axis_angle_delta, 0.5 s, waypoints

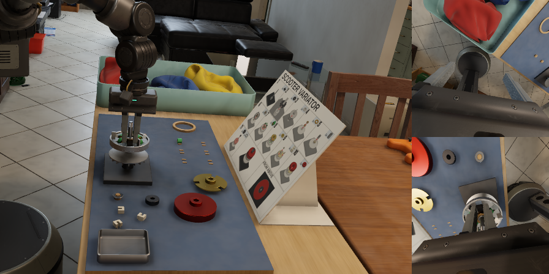R 273 -591 125, 0 1 -100, -93 38 0, 15. L 386 -28 325, 0 0 -100, 0 -100 0, 110. Base. Camera -190 -1580 623, 52 75 -40, 85 -52 13

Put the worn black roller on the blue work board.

right position: 0.1 -0.1 -0.2; rotation: -0.54 -0.79 0.30 0.1; gripper: 1.5
left position: 0.0 0.0 0.0
base: 0.0 0.0 0.0
